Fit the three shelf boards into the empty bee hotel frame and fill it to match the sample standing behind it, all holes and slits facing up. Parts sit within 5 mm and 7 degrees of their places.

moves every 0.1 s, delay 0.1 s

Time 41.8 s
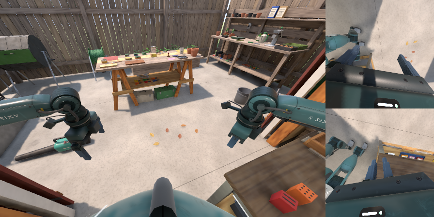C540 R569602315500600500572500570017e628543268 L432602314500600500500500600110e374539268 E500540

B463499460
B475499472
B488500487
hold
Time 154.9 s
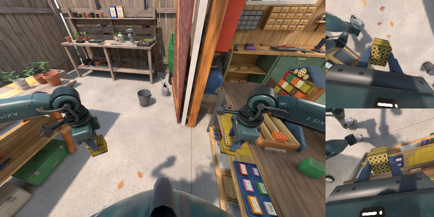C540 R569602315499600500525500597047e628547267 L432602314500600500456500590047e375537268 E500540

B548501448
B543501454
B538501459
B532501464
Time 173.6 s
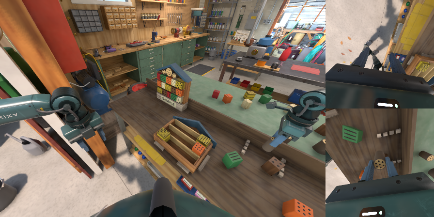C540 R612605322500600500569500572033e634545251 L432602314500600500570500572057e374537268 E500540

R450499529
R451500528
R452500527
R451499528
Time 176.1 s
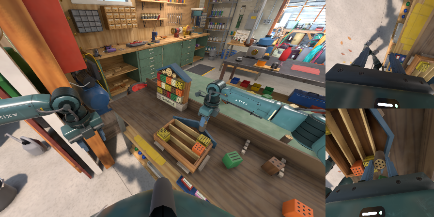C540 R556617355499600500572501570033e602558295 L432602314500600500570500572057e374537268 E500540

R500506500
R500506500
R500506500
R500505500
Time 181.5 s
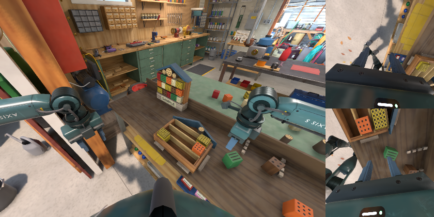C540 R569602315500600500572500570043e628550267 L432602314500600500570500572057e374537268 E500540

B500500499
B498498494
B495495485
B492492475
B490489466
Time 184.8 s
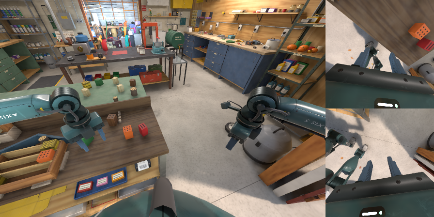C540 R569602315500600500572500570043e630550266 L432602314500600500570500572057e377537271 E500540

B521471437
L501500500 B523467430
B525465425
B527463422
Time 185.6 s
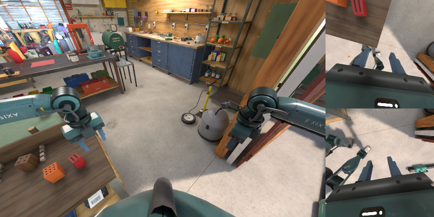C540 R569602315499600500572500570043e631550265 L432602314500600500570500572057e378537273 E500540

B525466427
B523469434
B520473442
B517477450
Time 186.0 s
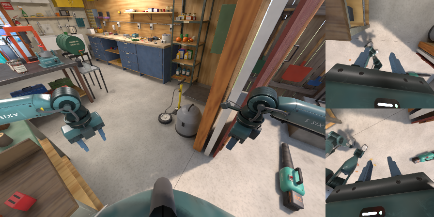C540 R569602315499600500572500570043e630550265 L432602314500600500570500572057e377537271 E500540

B513482460
B510487470
B506492482
B503497493
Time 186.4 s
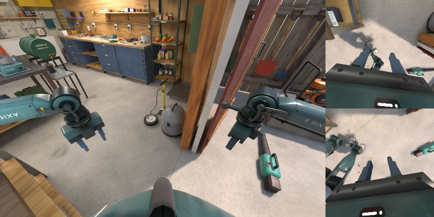C540 R569602315499600500572500570043e628550267 L432602314500600500570500572057e375537269 E500540

B503500502
B508501507
B514500511
B519500515
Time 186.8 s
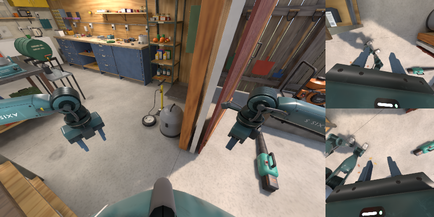C540 R569602315500600500572500570043e628550269 L432602314500600500570500572057e374537269 E500540

B524500520
B529501524
B534501528
B538502531
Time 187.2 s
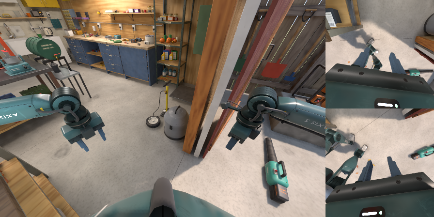C540 R569602315500600500572500570043e627550271 L432602314500600500570500572057e374537269 E500540

B543502536
B547502539
B552502543
B555503546
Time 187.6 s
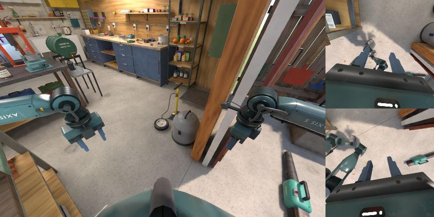C540 R569602315500600500572500570043e627550272 L432602314500600500570500572057e374537269 E500540

B558503549
B562503552
B566504555
B568504556
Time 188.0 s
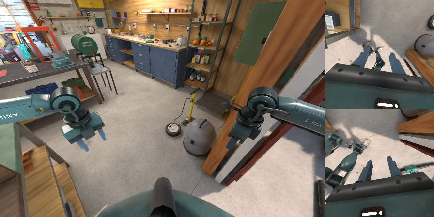C540 R569602315500600500572500570043e626550273 L432602314500600500570500572057e373537269 E500540

B570505558
B572505560
B574505562
B575505563
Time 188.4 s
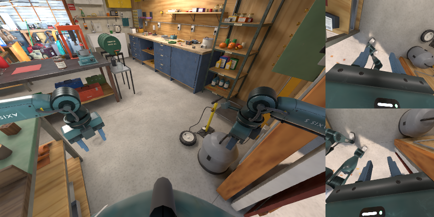C540 R569602315499600500572500570043e626550274 L432602314500600500570500572057e373537269 E500540

B576505564
B578505565
B578505565
B578505565
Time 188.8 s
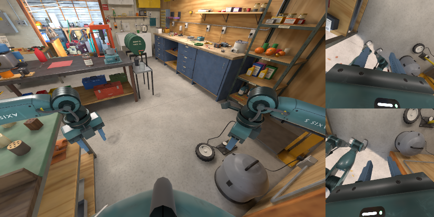C540 R569602315499600500572500570043e626550275 L432602314500600500570500572057e373537269 E500540

B576505564
B575505563
B574505562
B572505560
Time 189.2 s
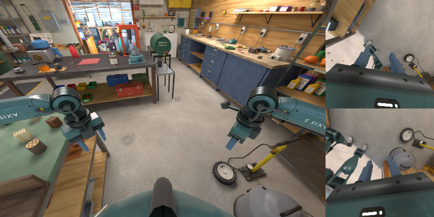C540 R569602315499600500572500570043e626550274 L432602314500600500570500572057e373537269 E500540

B571505560
B570505558
B566504555
B564503553
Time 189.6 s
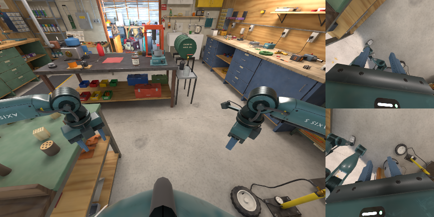C540 R569602315500600500572500570043e626550273 L432602314500600500570500572057e373537269 E500540

B560503550
B556503547
B552503544
B548502540
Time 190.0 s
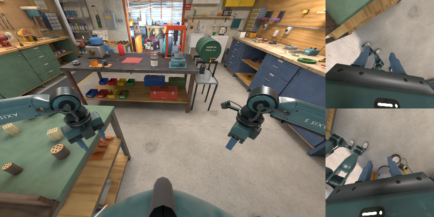C540 R569602315500600500572500570043e627550271 L432602314500600500570500572057e374537268 E500540

B544502537
B540501534
B535501529
B531501525
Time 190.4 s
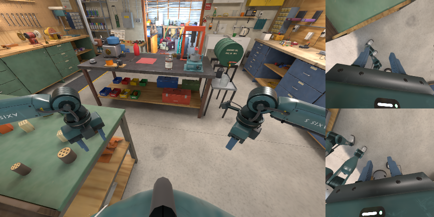C540 R569602315500600500572500570043e627550270 L432602314500600500570500572057e374537268 E500540

B525501521
B519500516
B514500512
B509500508
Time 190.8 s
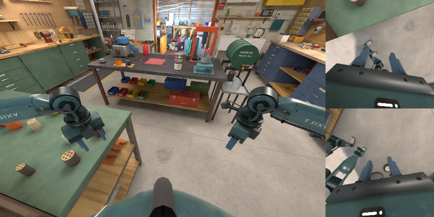C540 R569602315500600500572500570043e627550268 L432602314500600500570500572057e374537268 E500540

hold
hold
hold
hold
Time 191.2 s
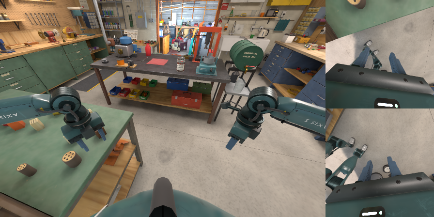C540 R569602315500600500572500570043e628550267 L432602314500600500570500572057e375537268 E500540

hold
hold
B501499503
B504497510
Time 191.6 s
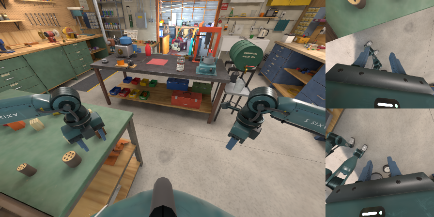C540 R569602315500600500572500570043e628550267 L432602314500600500570500572057e375537268 E500540

B508493519
B513490527
B516488534
B520486541
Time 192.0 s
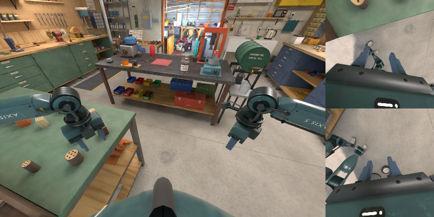C540 R569602315500600500572500570043e628550270 L432602314500600500570500572057e374537267 E500540

B522484548
B526482555
B529480562
B531478567
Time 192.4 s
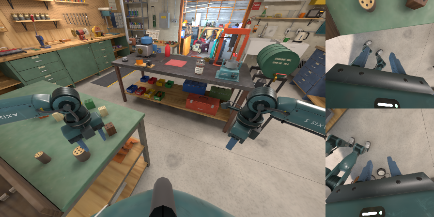C540 R569602315500600500572500570043e628550272 L432602314500600500570500572057e375537267 E500540

B533477571
B536475576
B537475579
B539474583
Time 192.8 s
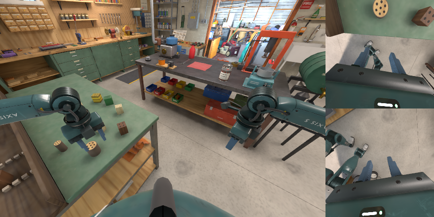C540 R569602315500600500572500570043e627550273 L432602314500600500570500572057e375537266 E500540

B540473584
B541472586
B540473586
B541473587
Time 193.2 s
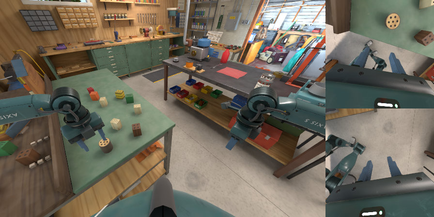C540 R569602315499600500572500570043e627550273 L432602314500600500570500572057e374537266 E500540

B540473585
B539473583
B538474580
B537475578
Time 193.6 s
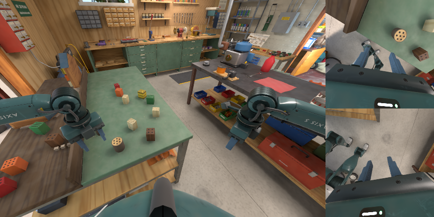C540 R569602315499600500572500570043e627550273 L432602314500600500570500572057e374537266 E500540

B535476574
B532478569
B530479565
B527481559
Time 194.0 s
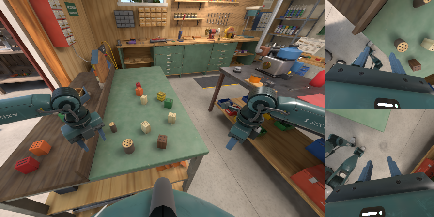C540 R569602315499600500572500570043e627550272 L432602314500600500570500572057e374537266 E500540

B524483551
B520485544
B517487538
B514490531
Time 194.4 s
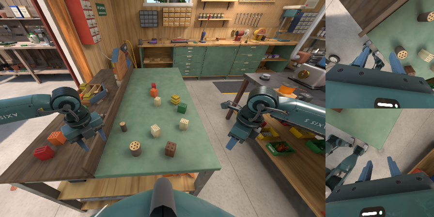C540 R569602315500600500572500570043e628550269 L432602314500600500570500572057e374537267 E500540

B510492522
B506495514
B503498506
hold
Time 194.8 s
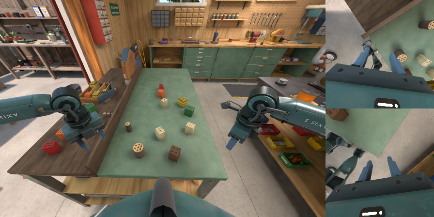C540 R569602315500600500572500570043e627550267 L432602314500600500570500572057e374537268 E500540

hold
hold
hold
R495503510500507500521
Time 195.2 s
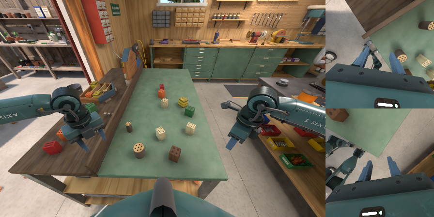C540 R569602315500600500572500570043e628550267 L432602314500600500570500572057e374537268 E500540

R489506520500515500500
R486508525500519500500
R487507526500519500500
R487507526500519500500
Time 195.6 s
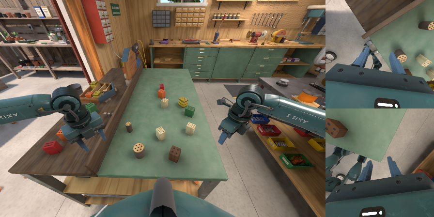C540 R564605324500600500586500550043e622554276 L432602314500600500570500572057e374537268 E500540

R486507526500519500500
R486507526501520500500
R487507525501519501500
R487507525501519501500
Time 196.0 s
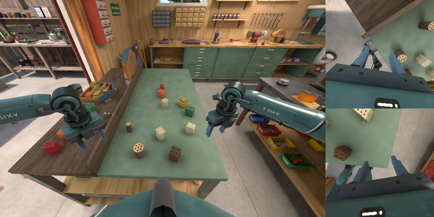C540 R559608335499600500597501524064e615557284 L432602314500600500570500572057e375537268 E500540

R486507526500519500500
R486507526500519500500
R486507526500519500500
R487507525501519500500
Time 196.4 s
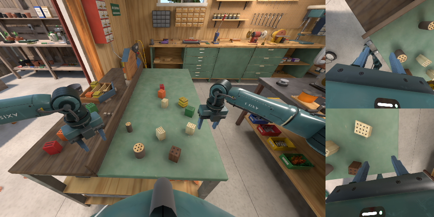C540 R553611345499600499600501497064e606559292 L432602314500600500570500572057e375537268 E500540

R487507525501519500500
R487507525501519500500
R487507525500519500500
R488507522500519500500
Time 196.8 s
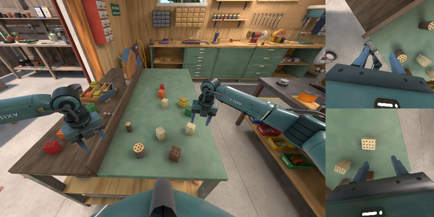C540 R547614356500600500595500469064e596560299 L432602314500600500570500572057e374537268 E500540

R490507518501519500500
R492512516501514500500
R493518514500508500500
R495525510500504500500
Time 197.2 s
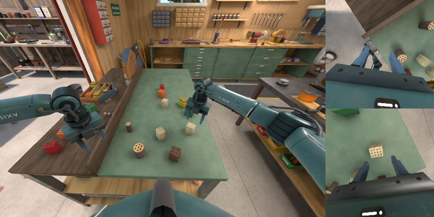C540 R544619363500600500587500450064e587562302 L432602314500600500570500572057e374537268 E500540

R497526506
R499518501
R500506500
hold
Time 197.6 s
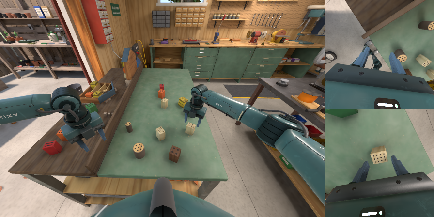C540 R543627364500600500586500449064e585565302 L432602314500600500570500572057e374537268 E500540

hold
R500505501
R501511503500501500500
R501516502
R500518501
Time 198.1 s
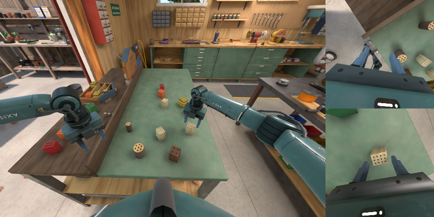C540 R543629365500600500585500448064e583566302 L432602314500600500570500572057e374537268 E500540

R500515501
R500510501
R500506500
hold
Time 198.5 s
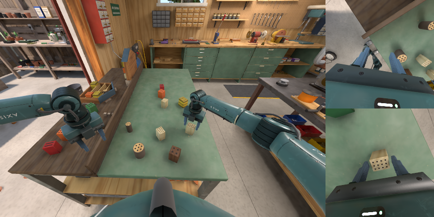C540 R543635365500600500585500448064e582568302 L432602314500600500570500572057e374537268 E500540

hold
R500499500500500500460
R500499500500500500460
R500500500500500500460
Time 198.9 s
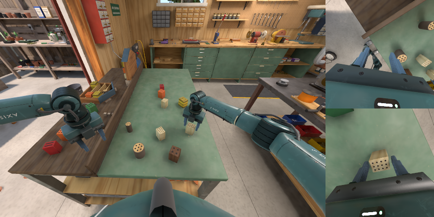C540 R543635365500600500585500448054e582568302 L432602314500600500570500572057e374537268 E500540

R500500500500500500460
R500500500500500500490
R499500500500500500490
R500499500500500500490
R500492500
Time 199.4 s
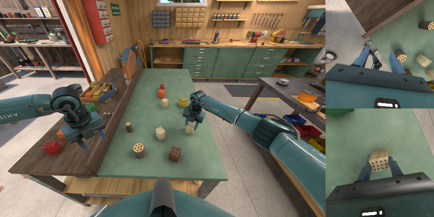C540 R543635365500600500585500448047e582568302 L432602314500600500570500572057e374537268 E500540

R500483500
R500471500
R500462500
R501456500
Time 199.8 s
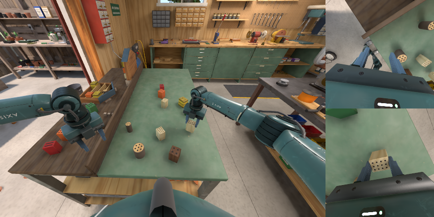C540 R543624365500600500585500448047e585564303 L432602314500600500570500572057e374537268 E500540

R501456498
R504463493500498500500
R506472487500496500500
R508483484499490500500
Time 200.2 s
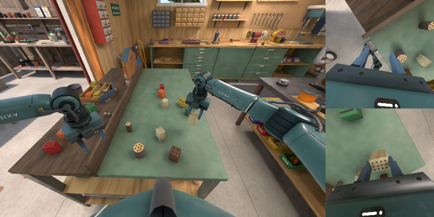C540 R544609363500600501587501450047e590558302 L432602314500600500570500572057e375537268 E500540

R509490483499484500500
R511495479500481500500
R513497476500481500500
R514498474500482500500
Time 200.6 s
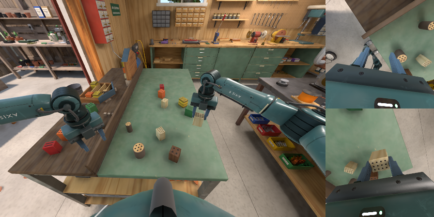C540 R549606354500600501596501474047e599557298 L432602314500600500570500572057e374537268 E500540

R513498474499482500500
R513497474499481500500
R513497474500481500500
R514497474500481500500
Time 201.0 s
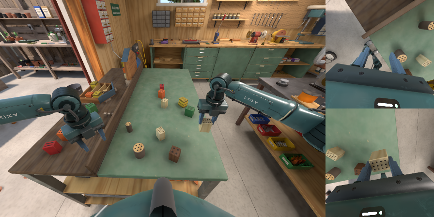C540 R555605343499600501600501501047e608556290 L432602314500600500570500572057e374537268 E500540

R514498473500481499500
R514498474499482499500
R514498473499481500500
R513497474500481500500
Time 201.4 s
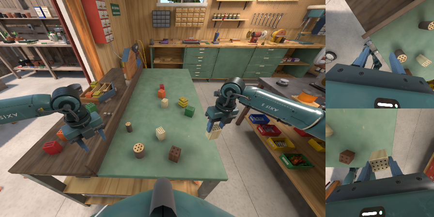C540 R561604332500600500596500528047e617555282 L432602314500600500570500572057e374537268 E500540

R513497474500481500500
R514497474500482500500
R514498474499482500500
R513498475499483500500
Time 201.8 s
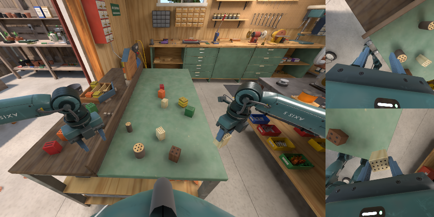C540 R566602321499600501585500553047e624553272 L432602314500600500570500572057e374537268 E500540

R511498478500485500500
R507499487500490500500
R502499495
hold
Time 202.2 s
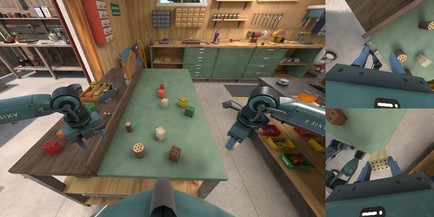C540 R569602315499600500576500565047e628551267 L432602314500600500570500572057e374537268 E500540

hold
R500500500 L512503507500493500507
L524505515500486500500
L532507520500483500500
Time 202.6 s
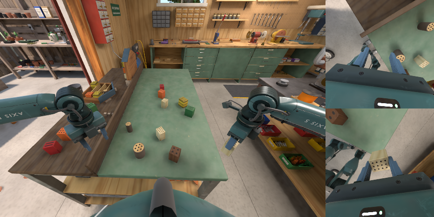C540 R569602315499600500576500565047e628551267 L437603317500600500563500578064e378537274 E500540

L534508522500481500500
L534508522500481500500
L534507522500481499500
L534507521501481499500
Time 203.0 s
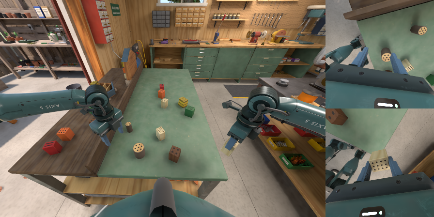C540 R569602315499600500576500565047e627551267 L451606327500600499539501592064e389539288 E500540

L534508521501481500500e531502527
L534508522500481500500e534500526
L535507522500480500500e534502524
L534507522501481500500
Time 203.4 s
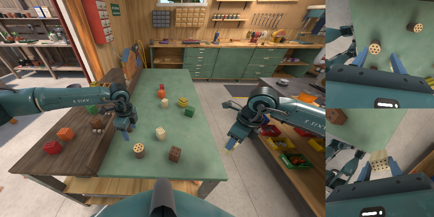C540 R569602315499600500576500565047e627551267 L465610336500600499511501599064e402540299 E500540

L534507522501481499500
L534508522500481499500
L534508521500481500500
L534507521501481500500
